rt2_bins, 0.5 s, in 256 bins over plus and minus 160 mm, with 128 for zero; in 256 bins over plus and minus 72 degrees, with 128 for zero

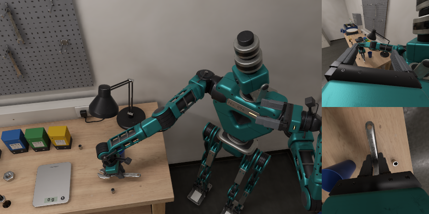R 562 -343 71, -15 22 -97, 81 58 1, 21. L 256 103 571, 23 -97 -12, -96 -21 -19, 94. Camera 971 207 1346, -51 -39 -76, -60 80 0

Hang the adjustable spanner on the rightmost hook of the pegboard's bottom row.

0 183 100 203 123 106 83 254 128 128 128 128 128 128 0
